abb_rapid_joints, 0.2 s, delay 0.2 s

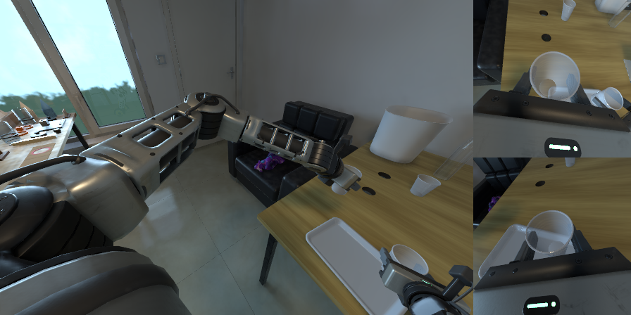R joints 25 42 -57 109 -14 -55 -108, 523 -175 85, 88 5 -46, 5 -100 0, 60. L joints 94 23 -112 85 48 -31 -118, 622 8 200, 67 -41 -62, -52 -85 0, 60. Torso joints 410. Base. Head 38 35. Camera 109 54 550, 65 50 -57, 62 -79 0
T_ROB_R: MoveAbsJ [25.1,41.9,-56.8,109.0,-13.8,-54.7,-108.5], vmax, fine, tool0;
T_ROB_R: g_MoveTo 60.2;
T_ROB_L: MoveAbsJ [93.9,22.8,-111.9,84.9,48.2,-30.8,-117.8], vmax, fine, tool0;
T_ROB_L: g_MoveTo 60.4;
Set_torso [410.1];
Set_base [0.0,0.0,0.0];
Set_head [38.0,35.0];

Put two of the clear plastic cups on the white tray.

T_ROB_R: MoveAbsJ [23.2,40.7,-57.2,105.3,-17.5,-51.7,-106.0], vmax, fine, tool0;
T_ROB_R: g_MoveTo 59.4;
T_ROB_L: g_MoveTo 59.6;
Set_head [37.9,35.0];
